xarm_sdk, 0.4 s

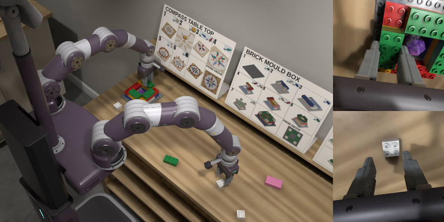R 400 -507 73, 0 -1 -100, 29 96 0, 44. L 581 131 73, 0 0 -100, -100 -3 0, 30. Base. Camera -408 -893 1448, 49 44 -75, 68 -73 2
right.set_servo_cartesian([400.1, -507.3, 72.6, -179.7, 0.2, 162.9])
right.set_gripper_position(402)
left.set_servo_cartesian([580.7, 130.6, 73.1, -180.0, 0.0, -88.1])
left.set_gripper_position(276)
base.move(0.0, 0.0, 0.0)

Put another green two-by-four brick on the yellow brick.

right.set_servo_cartesian([400.4, -507.2, 72.5, -179.7, 0.2, 162.9])
left.set_servo_cartesian([582.1, 130.2, 69.3, -179.9, 0.0, -88.1])
left.set_gripper_position(0)
base.move(0.0, -0.1, 0.0)
